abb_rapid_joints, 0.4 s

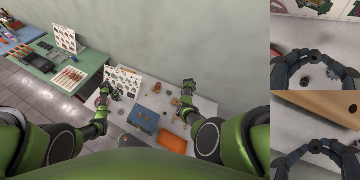R joints 28 28 50 -39 -62 -106, 562 -542 63, 0 0 -100, -4 100 0, 24, tips 0 -21 145, 12 20 146, -12 20 146. L joints 4 10 76 36 -105 66, 496 189 62, 0 0 -100, -39 -92 0, 24, tips 0 20 145, 12 -21 146, -12 -20 147. Torso joints 705. Base. Head 0 60. Camera 101 -1 954, 50 0 -87, 0 -100 0
T_ROB_R: MoveAbsJ [27.7,28.2,50.0,-39.1,-61.8,-105.7], vmax, fine, tool0;
T_ROB_R: g_MoveTo 23.7;
T_ROB_R: Set_thumb [0.0,-21.1,145.4];
T_ROB_R: Set_index [11.5,19.8,146.0];
T_ROB_R: Set_middle [-11.5,19.5,146.1];
T_ROB_L: MoveAbsJ [4.5,10.1,76.4,36.1,-104.5,65.9], vmax, fine, tool0;
T_ROB_L: g_MoveTo 23.8;
T_ROB_L: Set_thumb [0.0,20.3,144.7];
T_ROB_L: Set_index [11.5,-20.6,146.3];
T_ROB_L: Set_middle [-11.5,-20.4,146.8];
Set_torso [705.1];
Set_base [0.0,0.0,0.0];
Set_head [-0.1,59.9];

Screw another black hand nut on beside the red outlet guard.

T_ROB_R: MoveAbsJ [26.4,24.9,56.6,-38.4,-65.1,-106.9], vmax, fine, tool0;
T_ROB_R: g_MoveTo 9.2;
T_ROB_R: Set_thumb [0.0,-9.3,141.8];
T_ROB_R: Set_index [11.5,9.6,142.5];
T_ROB_R: Set_middle [-11.5,9.3,142.6];
T_ROB_L: MoveAbsJ [2.2,10.1,77.6,36.7,-104.4,68.1], vmax, fine, tool0;
T_ROB_L: g_MoveTo 9.2;
T_ROB_L: Set_thumb [0.0,9.0,140.8];
T_ROB_L: Set_index [11.5,-10.6,143.3];
T_ROB_L: Set_middle [-11.5,-9.4,142.8];
Set_base [0.1,0.0,0.0];
Set_head [0.0,59.9];
